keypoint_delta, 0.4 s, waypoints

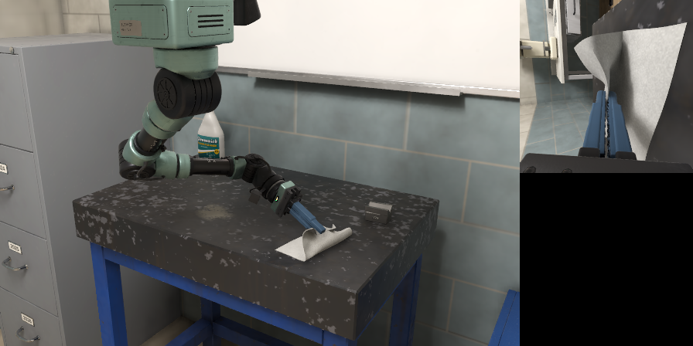R 138 515 1089, 65 43 -62, -31 90 30, 2. Camera 552, 0 32 95, 100 0 0

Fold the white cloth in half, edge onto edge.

R493515509500488495505480491
